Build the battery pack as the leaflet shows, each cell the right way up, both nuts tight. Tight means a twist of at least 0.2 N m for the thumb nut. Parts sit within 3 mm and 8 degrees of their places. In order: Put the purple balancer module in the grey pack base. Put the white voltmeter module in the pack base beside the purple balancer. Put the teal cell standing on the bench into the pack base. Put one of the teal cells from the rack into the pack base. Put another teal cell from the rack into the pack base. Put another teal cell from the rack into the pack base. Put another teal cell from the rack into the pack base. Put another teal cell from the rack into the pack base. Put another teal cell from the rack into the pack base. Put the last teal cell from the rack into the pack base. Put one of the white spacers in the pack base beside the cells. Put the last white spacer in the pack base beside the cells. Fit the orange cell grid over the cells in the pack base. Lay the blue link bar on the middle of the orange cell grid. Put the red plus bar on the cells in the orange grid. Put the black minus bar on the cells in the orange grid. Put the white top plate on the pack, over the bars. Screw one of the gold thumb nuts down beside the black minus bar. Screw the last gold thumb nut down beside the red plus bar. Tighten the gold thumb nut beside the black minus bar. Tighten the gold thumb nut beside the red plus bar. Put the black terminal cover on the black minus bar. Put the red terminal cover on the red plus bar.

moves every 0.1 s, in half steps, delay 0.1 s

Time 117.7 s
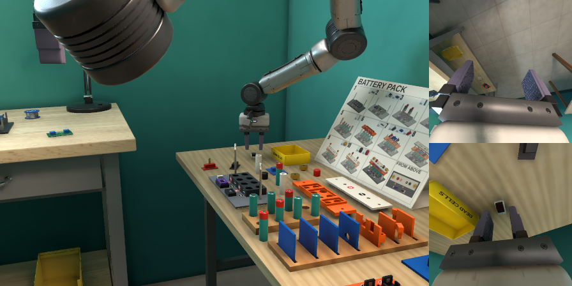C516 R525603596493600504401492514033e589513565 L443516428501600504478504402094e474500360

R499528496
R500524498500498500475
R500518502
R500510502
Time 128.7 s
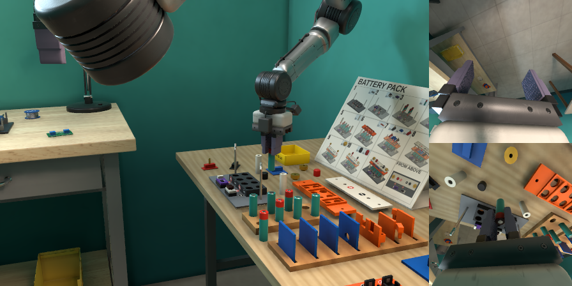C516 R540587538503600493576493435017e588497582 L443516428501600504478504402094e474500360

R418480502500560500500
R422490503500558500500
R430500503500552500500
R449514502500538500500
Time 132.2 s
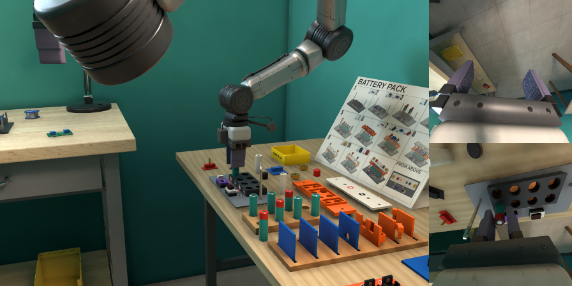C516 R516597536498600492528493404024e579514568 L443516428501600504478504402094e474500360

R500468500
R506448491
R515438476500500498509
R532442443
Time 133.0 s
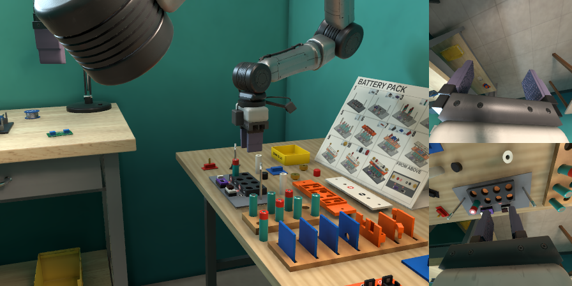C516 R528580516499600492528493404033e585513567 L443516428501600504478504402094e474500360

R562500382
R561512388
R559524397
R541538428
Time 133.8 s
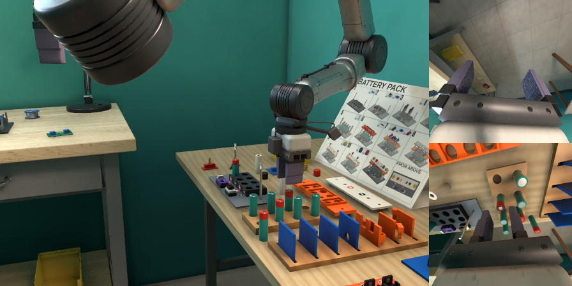C516 R545589484499600492528493404033e595523544 L443516428501600504478504402094e474500360

R500508500
R500504502
hold
hold
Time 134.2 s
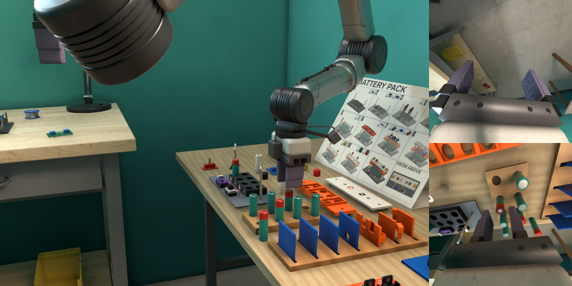C516 R545591484499600492528493404033e595523543 L443516428501600504478504402094e474500360

hold
R500514500
R500528500
R498534500
R498532500500500502475
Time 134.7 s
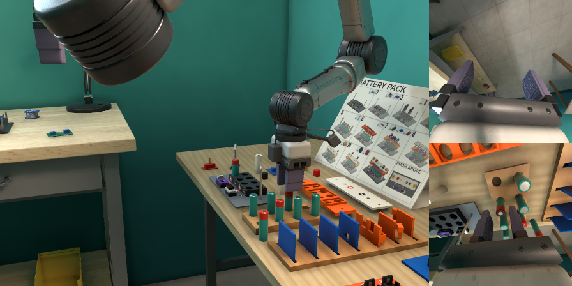C516 R545594484499600492528493404033e594524542 L443516428501600504478504402094e474500360

R500524500
R502514500
R500506500
hold
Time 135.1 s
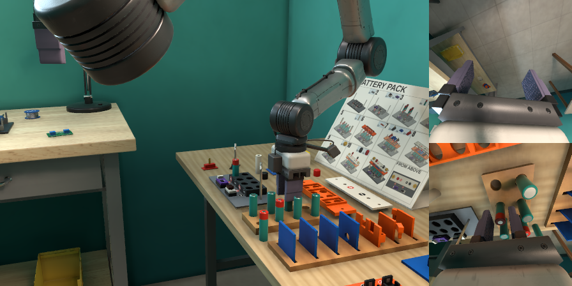C516 R545599484498600492528493404026e594524541 L443516428501600504478504402094e474500360

hold
R500488500
R500472500
R500448502
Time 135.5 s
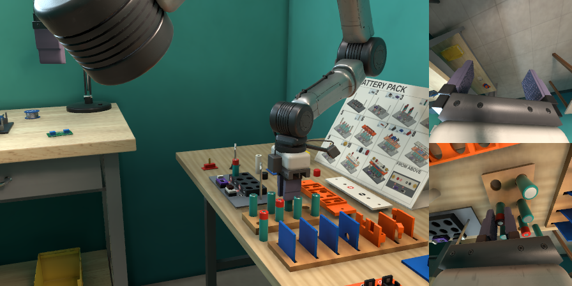C516 R545599484498600492528493404017e594524541 L443516428501600504478504402094e474500360

R497426506
R489404516
R478396530
R463408554
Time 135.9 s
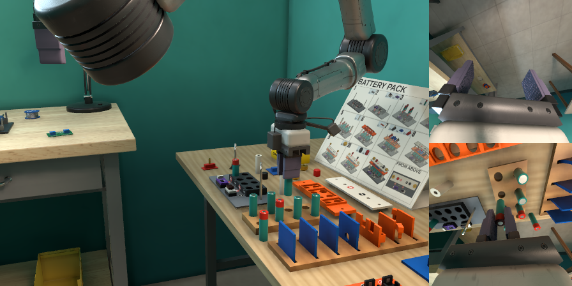C516 R544584485498600492528492404017e596522545 L443516428501600504478504402094e474500360

R452430576
R441456592
R436482595
R438510590
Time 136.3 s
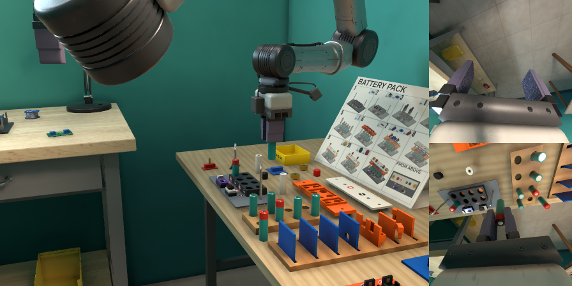C516 R536569497498600492528492404017e591518557 L443516428501600504478504402094e474500360

R443534581
R457564563
R473584544500500500500
R488580520
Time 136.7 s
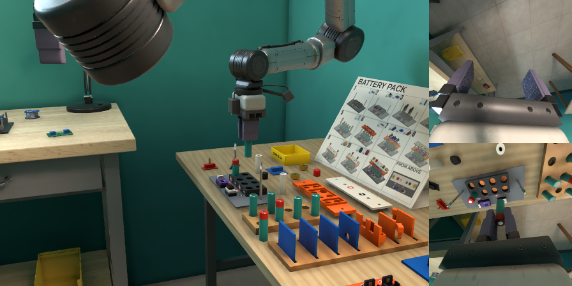C516 R523575517499600492528493404017e585515564 L443516428501600504478504402094e474500360

R496560507
R500538502
R502524500
R502512498
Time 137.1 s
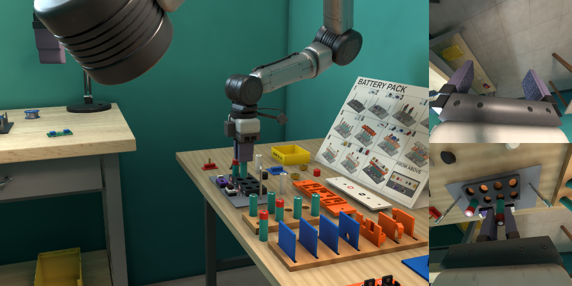C516 R521589520499600492528492404017e583517562 L443516428501600504478504402094e474500360

R502506498
hold
hold
hold
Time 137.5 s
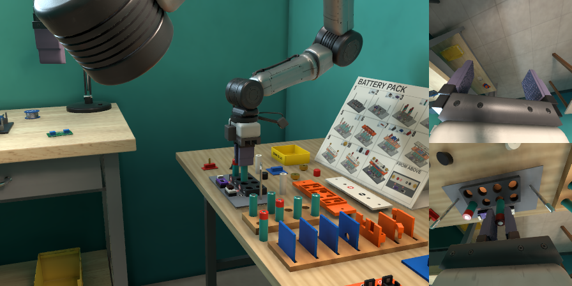C516 R521590520499600492528492404017e583517561 L443516428501600504478504402094e474500360

R500502502
R502508502
R502510502
R502512500
R502512500
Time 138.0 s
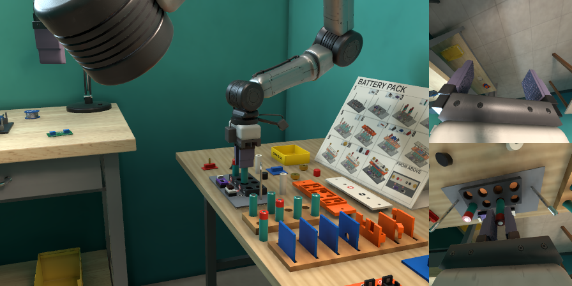C516 R521592520499600492528492404017e583518561 L443516428501600504478504402094e474500360

R500512500
R502512500
R502510500
R500510500
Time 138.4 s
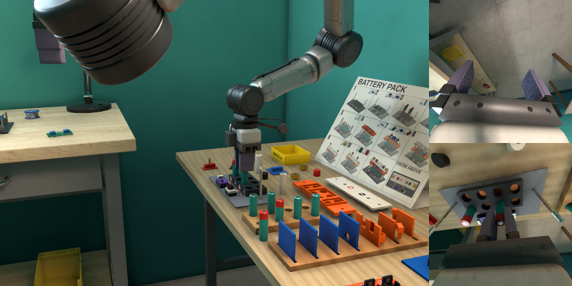C516 R522595520498600492528492404017e583518560 L443516428501600504478504402094e474500360

R500510500
R500510500
hold
R500502500
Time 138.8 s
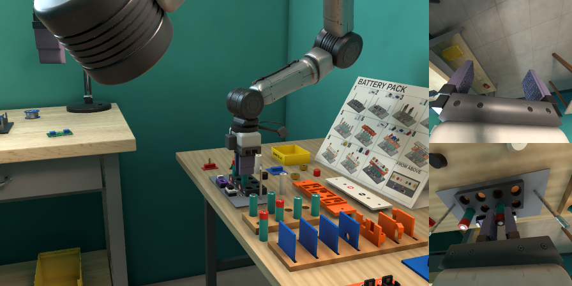C516 R522597520499600492528492404017e583519559 L443516428501600504478504402094e474500360

hold
hold
R500500502500500500515
R500500502500500500507
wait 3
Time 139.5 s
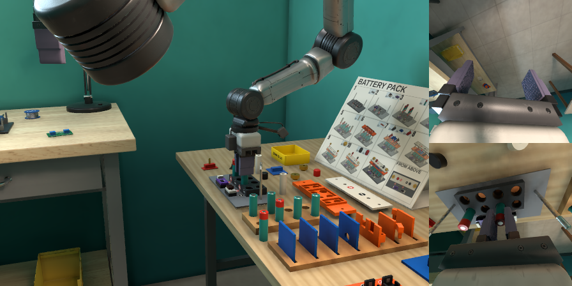C516 R522597520499600492528492404017e583519559 L443516428501600504478504402094e474500360

hold
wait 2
R500488498
R502472498
R504446493
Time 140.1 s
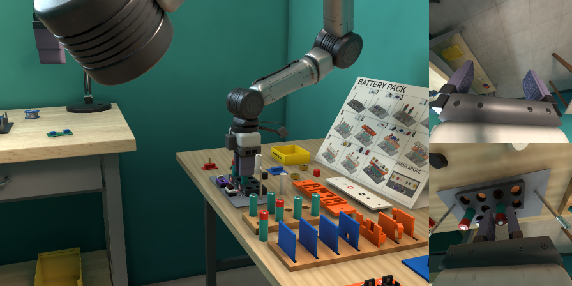C516 R522596520499600492528492404024e583519560 L443516428501600504478504402094e474500360

R506428481500500500509
R513428454
R523442423
R535466395
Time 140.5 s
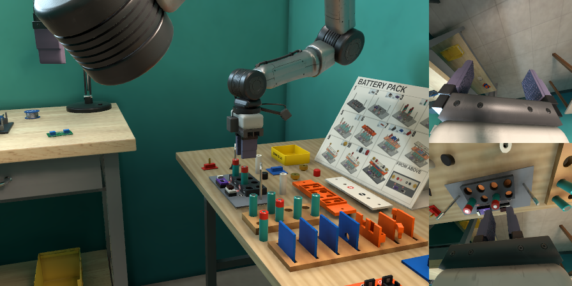C516 R522584517498600492528493404024e585517561 L443516428501600504478504403094e474500360

R540488381e509534434
R540502379
R538508381
R537522387
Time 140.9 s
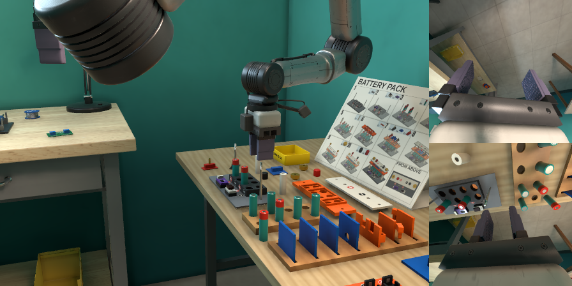C516 R530578495498600492528493404033e587523548 L443516428501600504478504402094e474500360

R532534398
R520544431
R509546463
R504536489
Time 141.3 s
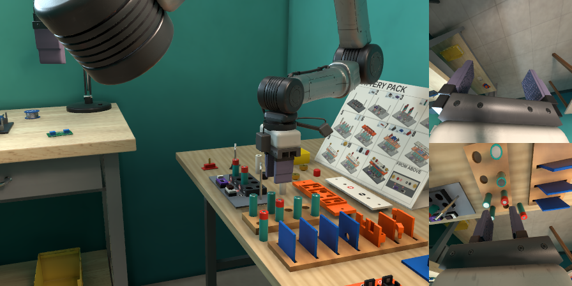C516 R537585471499600492528493404033e589529532 L443516428501600503478504402094e474500360

R502522498
R500512500
R498506500
R498504500
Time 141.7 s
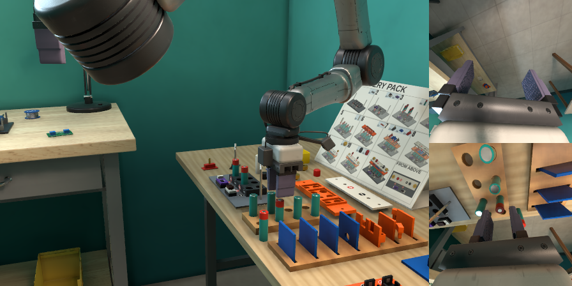C516 R538591470499600492528493404033e589529530 L443516428501600504478504402094e474500360

hold
R500500500
hold
R500502500
R502514502
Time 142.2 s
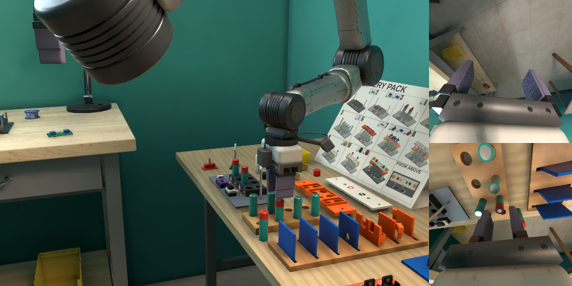C516 R538591470499600492528492404033e588529530 L443516428501600504478504402094e474500360

R502526502
R502530502
R500530500500500500475
R500522500
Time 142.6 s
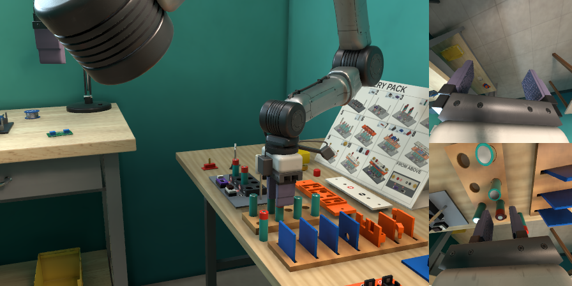C516 R538597470499600492528493404033e588529530 L443516428501600504478504402094e474500360

R500512502
R500504502
hold
hold
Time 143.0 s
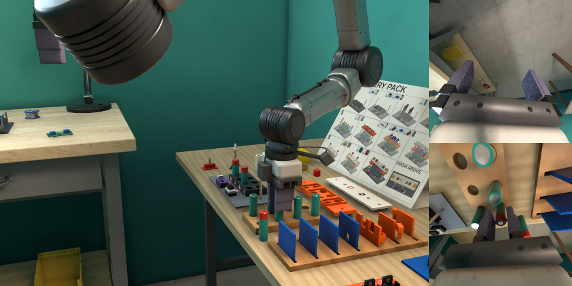C516 R538599470499600492528493404020e588530529 L443516428501600504478504402094e474500360

hold
R500500500
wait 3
R500486500
R500468500
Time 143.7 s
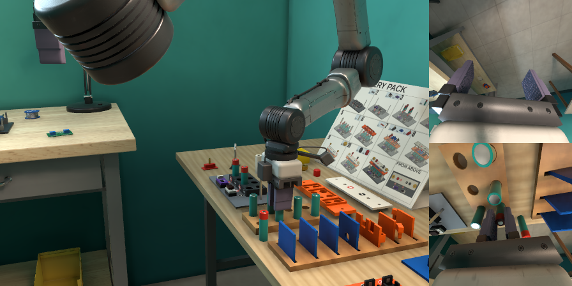C516 R538599470499600492528493404017e587530529 L443516428501600504478504402094e474500360

R499440504
R500414512
R496398532e507488538
R491398555
